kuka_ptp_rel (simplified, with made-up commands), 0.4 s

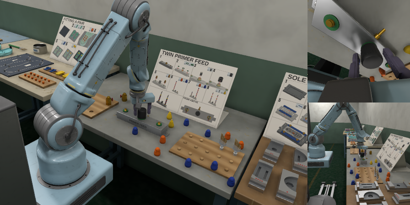R joints 17 36 25 122 -40 33 -28, 483 15 66, 0 0 -100, 78 -62 0, 53. Torso joints 507. Base. Camera -341 -562 662, 76 45 -47, 54 -84 7

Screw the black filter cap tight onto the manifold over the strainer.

PTP_REL {A1 4.03, A2 0.64, A3 4.03, A4 0.70, A5 -5.05, A6 1.12, A7 -13.39}
